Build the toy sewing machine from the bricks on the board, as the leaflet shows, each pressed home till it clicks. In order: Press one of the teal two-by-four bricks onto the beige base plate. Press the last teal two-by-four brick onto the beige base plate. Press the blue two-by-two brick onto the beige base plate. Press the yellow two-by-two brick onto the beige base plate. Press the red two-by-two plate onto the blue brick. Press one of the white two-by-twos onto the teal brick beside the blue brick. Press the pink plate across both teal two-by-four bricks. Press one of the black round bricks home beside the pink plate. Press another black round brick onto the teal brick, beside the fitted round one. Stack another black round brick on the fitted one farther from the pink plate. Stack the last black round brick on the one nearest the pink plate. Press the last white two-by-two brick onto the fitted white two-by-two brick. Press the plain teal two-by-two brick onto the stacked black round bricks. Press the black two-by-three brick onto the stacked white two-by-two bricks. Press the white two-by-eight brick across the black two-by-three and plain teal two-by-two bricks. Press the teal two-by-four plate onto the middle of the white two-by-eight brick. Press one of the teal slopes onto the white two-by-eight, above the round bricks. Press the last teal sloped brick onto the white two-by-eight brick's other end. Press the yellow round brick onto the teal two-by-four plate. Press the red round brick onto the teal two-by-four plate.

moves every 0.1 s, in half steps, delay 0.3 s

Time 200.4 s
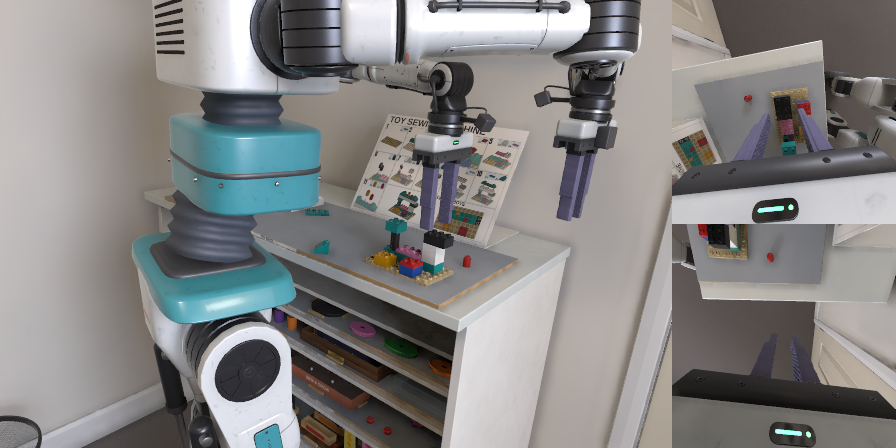C518 R608560468499600498576502565026e575486403 L551569480500600499432500427051e504497539

L441502583501470503500
L442502582502468501500
L442504582501466503500
L443504583499466502500
L445504581499464502500
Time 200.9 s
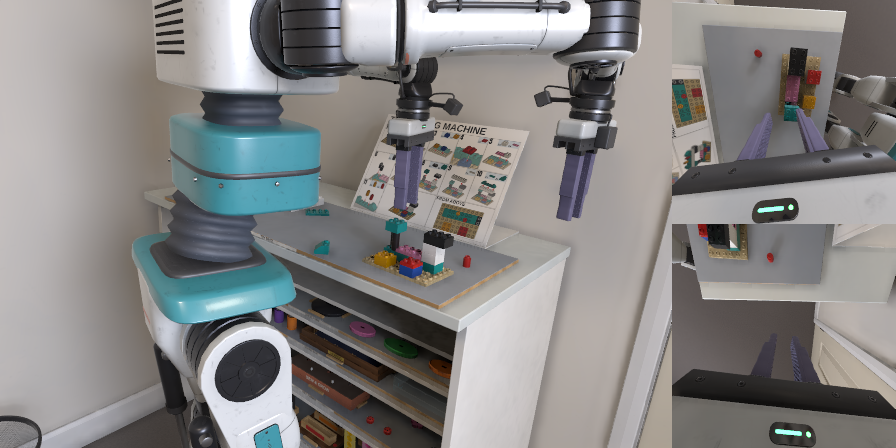C518 R608560468499600498576502565026e575486403 L538567499500600499451499413045e492496556

L447506577501464503500
L450510575501466503500
L452512576502466501500
L454514577502464501500
L453516575501464503500
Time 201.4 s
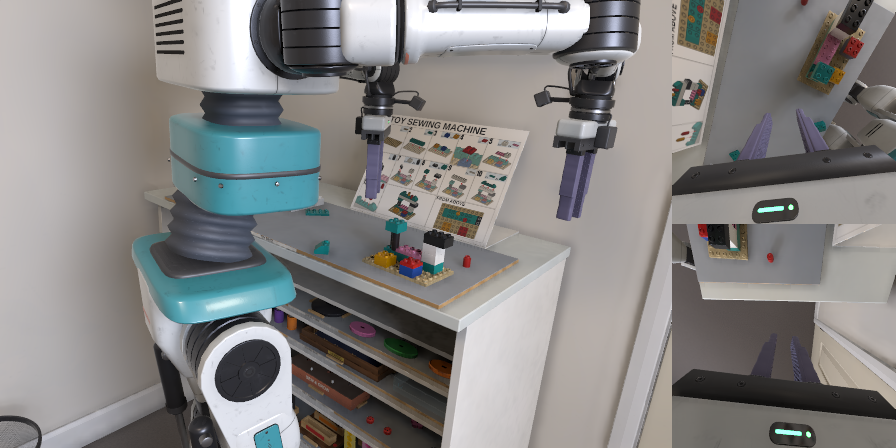C518 R608560468499600498576502565026e575486403 L523568521500600498482499402045e471496573

L453514575502466501500
L454514573500466500500e419494513
L453516575500464500500
L454516577502464501500
L451516578502464501500
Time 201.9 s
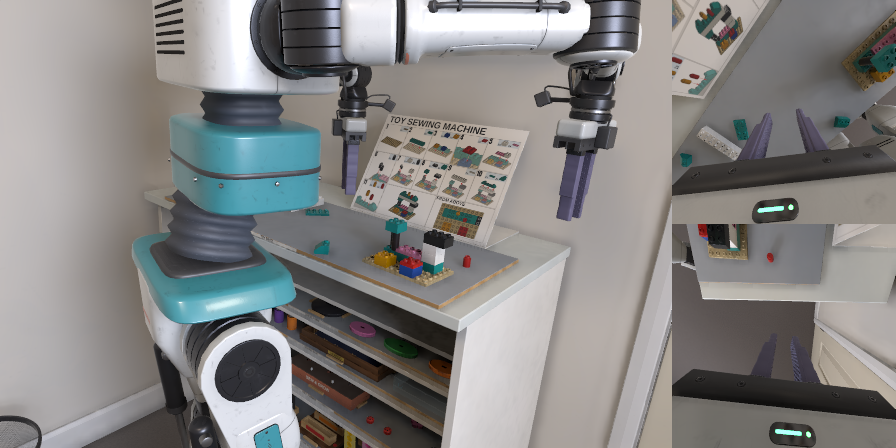C518 R608560468499600498576502565026e575486403 L510572543501600499516499401045e447497580

L451514578500464500500
L447514580500466500500
L446516582501468503500
L448516583502470501500
L451520582500472500500
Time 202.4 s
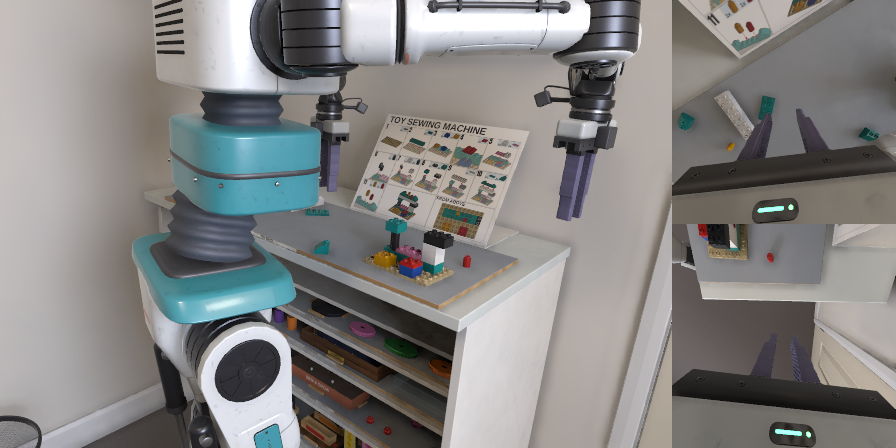C518 R608560468499600498576502565026e575486403 L496576564501600499549498413045e425496581

L458534571500476500500
L468548551502480501500
L482552524502486501500
L493548507
L500536500
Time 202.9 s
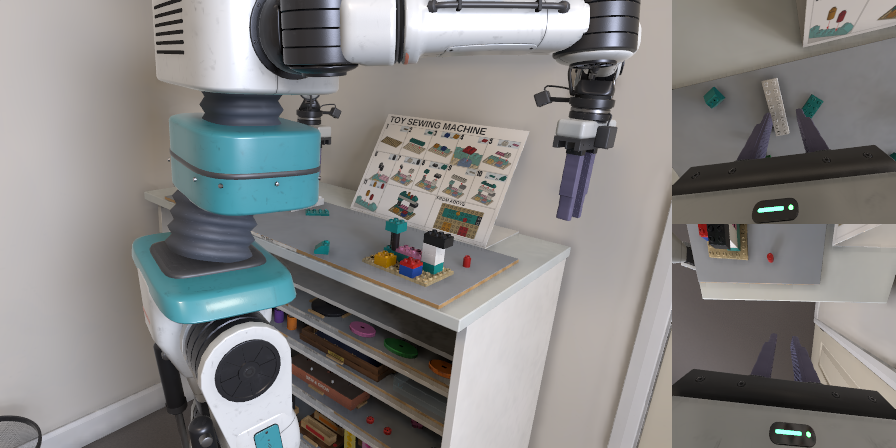C518 R608560468499600498576502565026e575486403 L482585586501600499572499430045e411496577

L501524498
L500512500
hold
hold
L500500500500498500460
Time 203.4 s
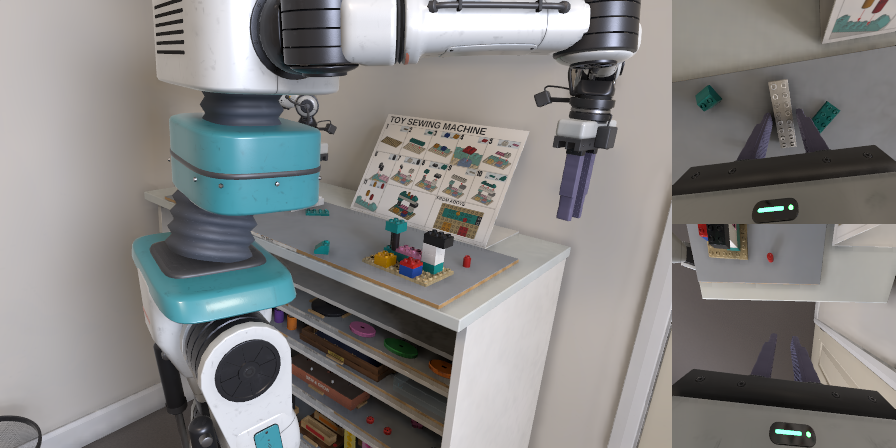C518 R608560468499600498576502565026e575486403 L481594587500600499573499432045e413498578

L500500500500498500460
L500500500500500500460
hold
hold
L500500500500500500469
hold
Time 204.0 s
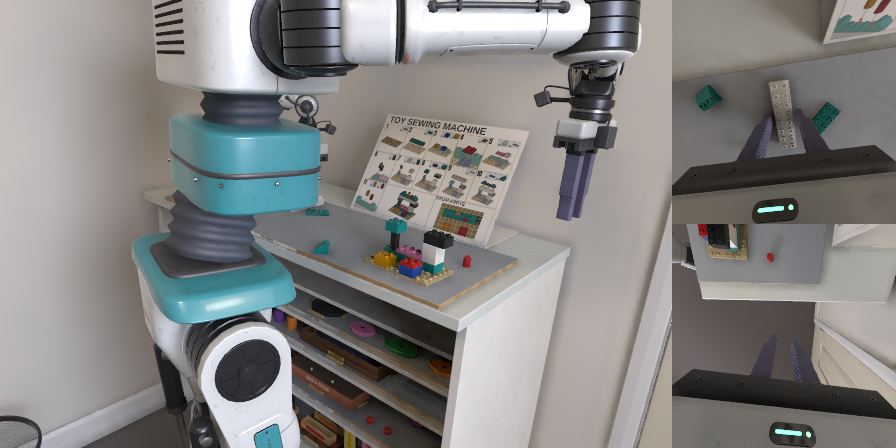C518 R608560468499600498576502565026e575486403 L481594587500600499574499433040e413498578

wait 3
L500492500
L500482500
L500468500
L502456497500502500500
L506444487500510500500
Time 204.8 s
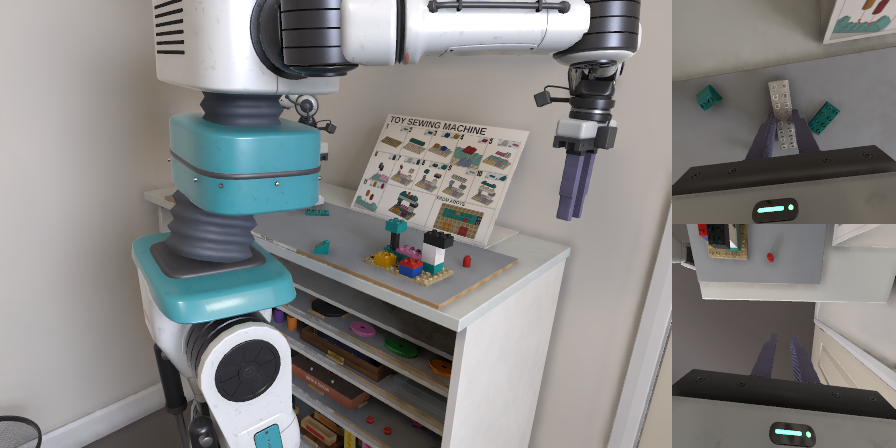C518 R608560468499600498576502565026e575486403 L481592587500600499574499433030e412497578

L514438474500518500500
L528446452500524500500e516488505
L541460431499528502500
L546472423499532502500
L546478420498534499500
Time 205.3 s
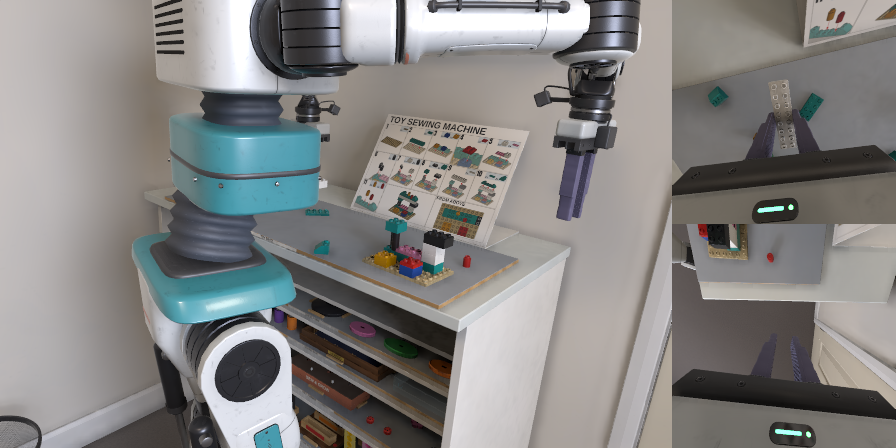C518 R608560468499600498576502565026e575486403 L485578581501600500565499424030e411494578

L543478423498534499500
L541478424500534500500
L539478427500534500500
L536480431498534499500e559494504
L536482431497534501500
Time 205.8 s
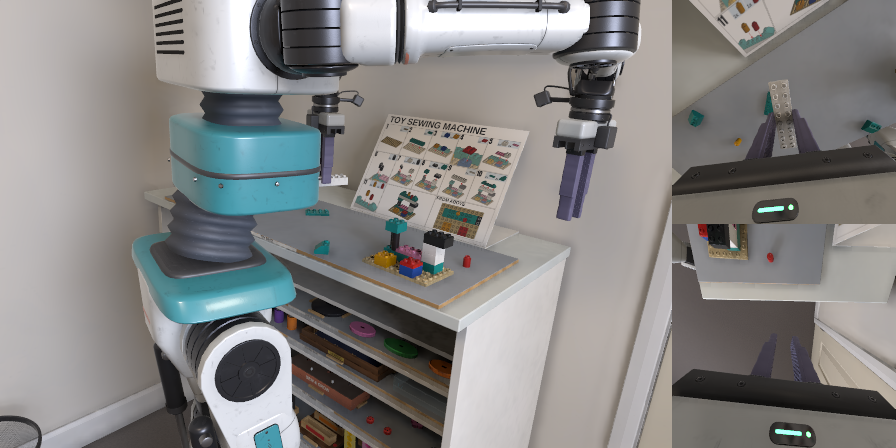C518 R608560468499600498576502565026e575486403 L496571562500600499541499409030e422495580

L536482431500534500500
L537482434500534500500
L538482436498534499500
L539484437498534499500
L542488437500534500500e576492481
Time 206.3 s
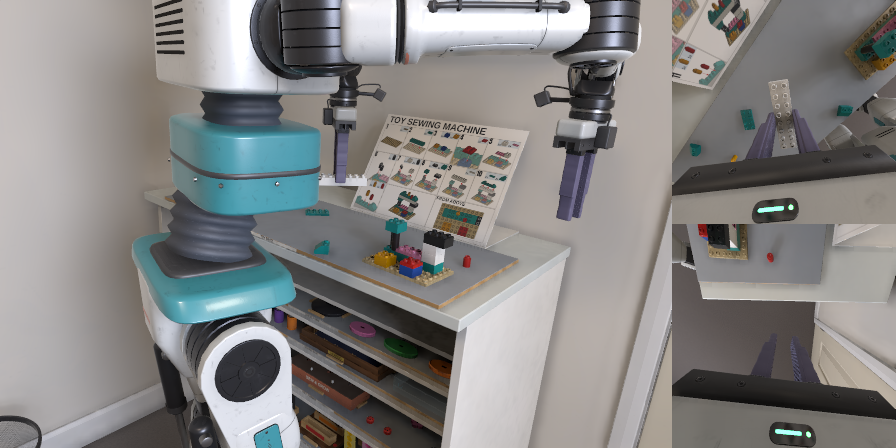C518 R608560468499600498576502565026e575486403 L507566542500600500508500400030e440494581

L544492433500534500500
L545494432498534499500
L548496431498534499500
L552500431498534499500
L555502428498534499500
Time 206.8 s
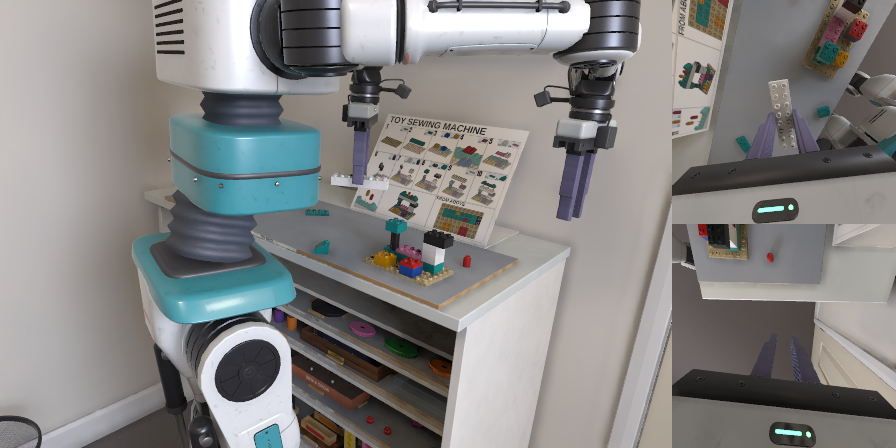C518 R608560468499600498576502565026e575486403 L518562524499600499475499403030e462493577

L554502425498534499500
L553500423501532498500
L552498424501530498500
L549502429499526497500
L543510439498520499500
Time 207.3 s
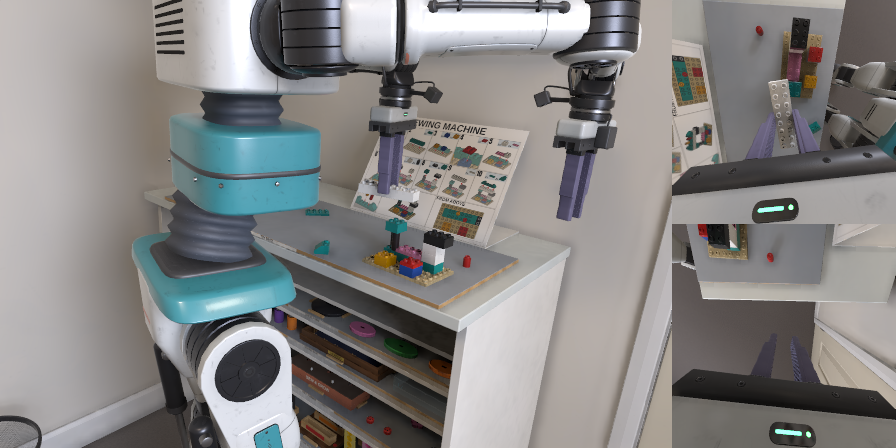C518 R608560468499600498576502565026e575486403 L533562503499600499445498416030e484494564

L528524459498512499500
L516532479499506497500
L505528492
L502520497
L501510498
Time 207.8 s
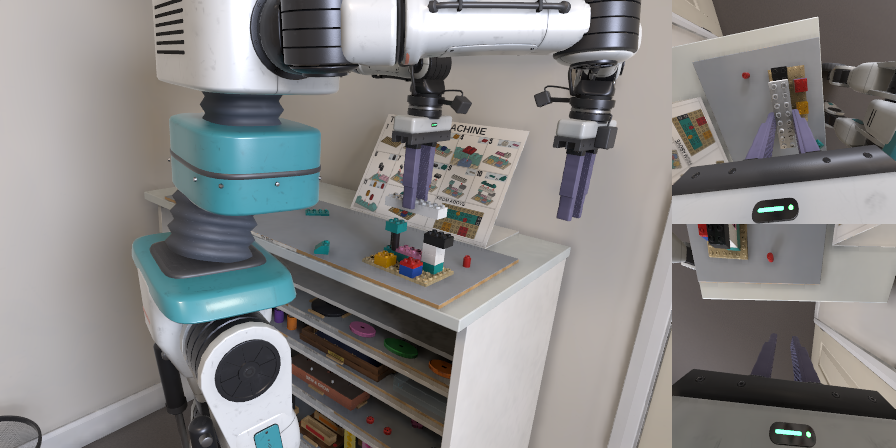C518 R608560468499600498576502565026e575486403 L544566487499600499430499428030e498496548

hold
hold
L499504502
L500508500500502500500
L500510500
L500510500
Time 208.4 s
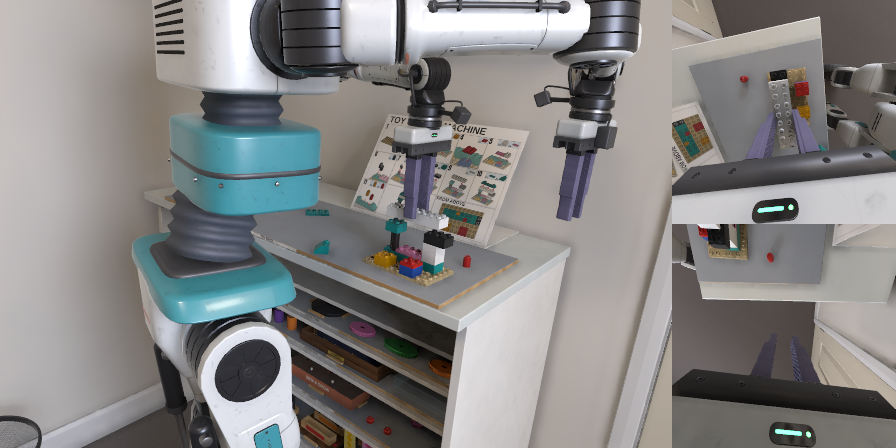C518 R608560468499600498576502565026e575486403 L544569487500600499430499429030e499498547

hold
hold
hold
L500500500500498500500
L503500499
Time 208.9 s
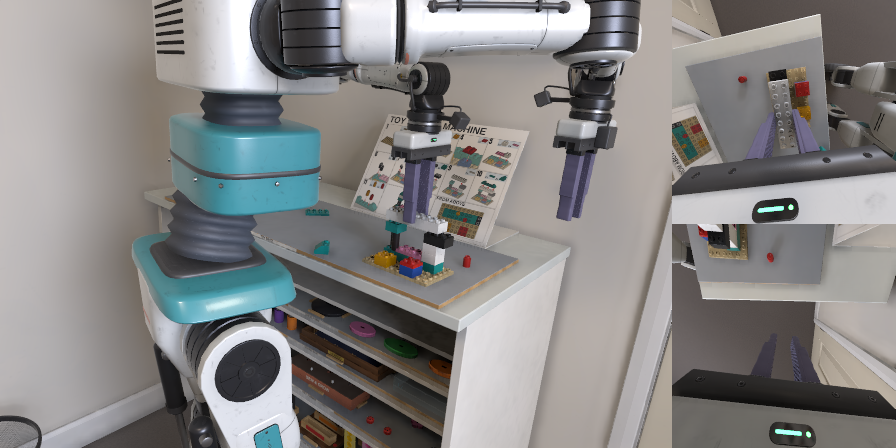C518 R608560468499600498576502565026e575486403 L544572487500600499429499429030e499499547

hold
L500500500
hold
hold
hold
hold
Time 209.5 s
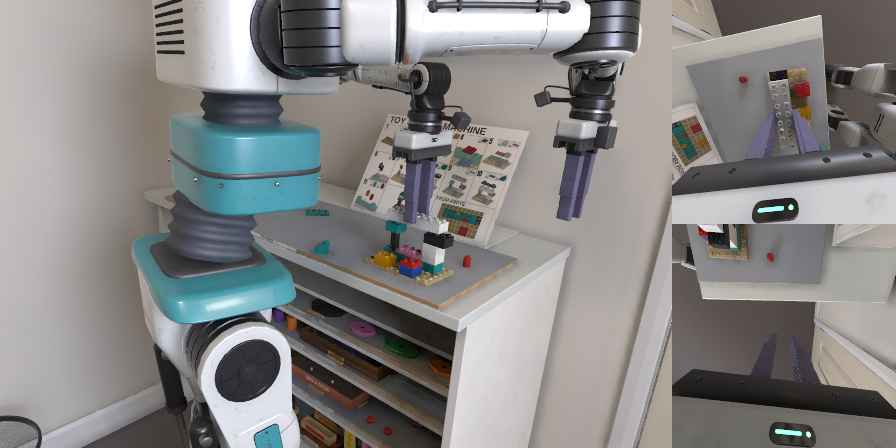C518 R608560468499600498576502565026e575486403 L544572487500600499430499429030e499499547

L500502500
hold
L500504500
hold
L497502501
L497504501
hold
L499502502
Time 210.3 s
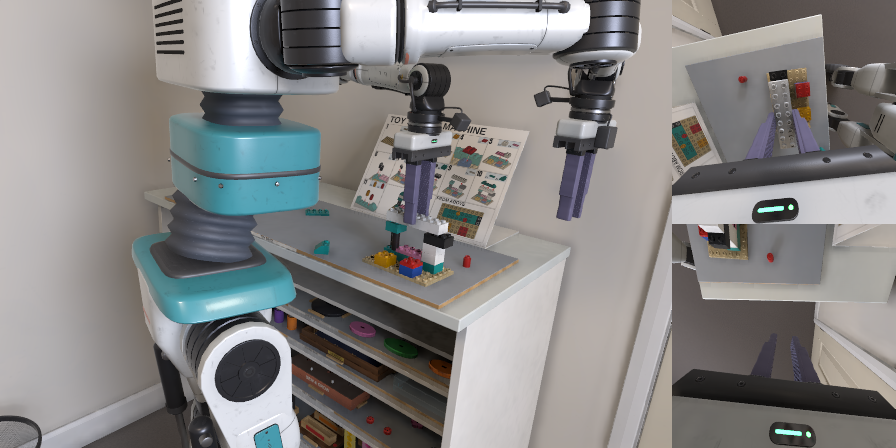C518 R608560468499600498576502565026e575486403 L544572487500600499430499429030e499499547

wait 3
L500504500
L500510500
L500516500
L500520500
L500524500
L500526500
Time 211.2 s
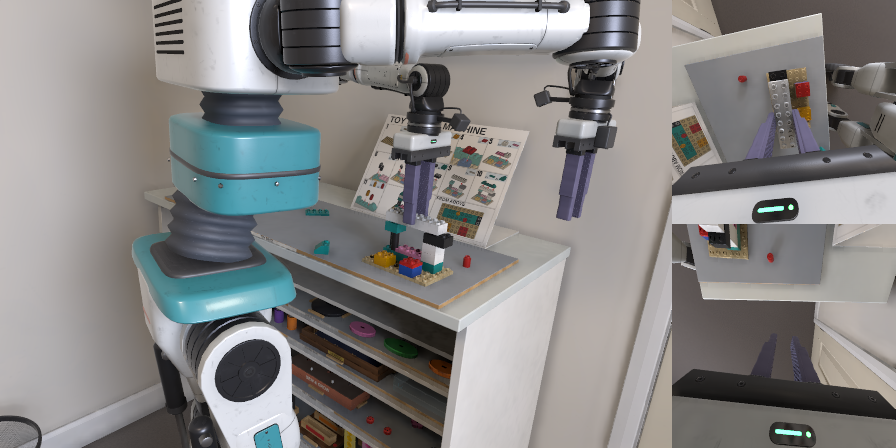C518 R608560468499600498576502565026e575486403 L544572487499600500430499429030e499499547

hold
L500524500
L500526500
hold
hold
hold
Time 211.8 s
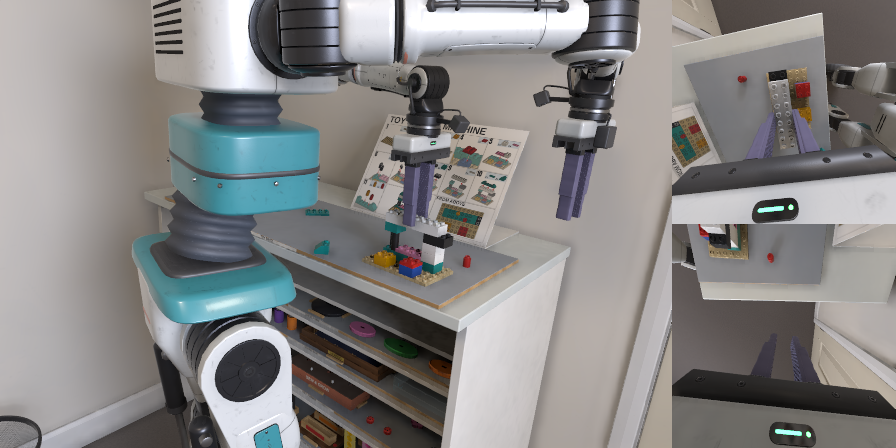C518 R608560468499600498576502565026e575486403 L544573487500600499430500429030e499500547

R503496499 L502502501
L500502500
hold
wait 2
L498500499
hold
